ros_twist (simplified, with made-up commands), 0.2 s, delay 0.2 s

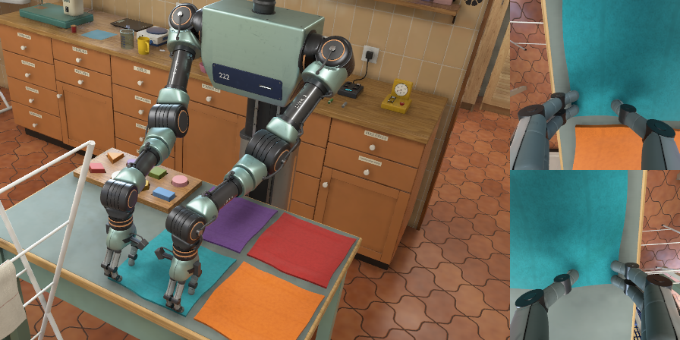R 602 -92 845, 0 0 -100, 100 -3 0, 45, tips 0 -32 146, 12 30 146, -12 30 146. L 608 104 843, -1 0 -100, -100 3 1, 46, tips 0 32 145, 12 -31 147, -12 -31 147. Base. Camera 1418 608 1811, -79 -34 -52, -44 89 9

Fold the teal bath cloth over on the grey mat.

right_twist: {linear: {x: 0.000, y: 0.000, z: 0.000}, angular: {x: 0.00, y: 0.00, z: 0.00}}
right_gripper: {position: 0.046}
right_thumb: {thumb_x: 0.000, thumb_y: 0.000, thumb_z: 0.000}
right_index: {index_x: 0.000, index_y: 0.000, index_z: 0.000}
right_middle: {middle_x: 0.000, middle_y: 0.000, middle_z: 0.000}
left_twist: {linear: {x: 0.000, y: 0.000, z: 0.000}, angular: {x: 0.00, y: -0.02, z: 0.00}}
left_gripper: {position: 0.046}
left_thumb: {thumb_x: 0.000, thumb_y: 0.000, thumb_z: 0.000}
left_index: {index_x: 0.000, index_y: 0.000, index_z: 0.000}
left_middle: {middle_x: 0.000, middle_y: 0.000, middle_z: 0.000}
cmd_vel: {linear: {x: 0.000, y: 0.000}, angular: {z: 0.00}}
